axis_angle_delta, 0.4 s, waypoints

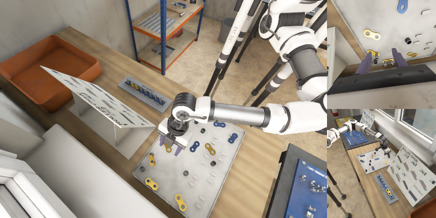R 772 -104 889, 28 1 -96, -2 100 0, 58. Base. Camera 928 -23 1473, -42 -30 -86, -58 81 0

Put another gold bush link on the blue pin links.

position: 11.7 1.2 -0.7; rotation: 0.04 -1.00 -0.01 5.3
base: 0.0 0.0 0.0
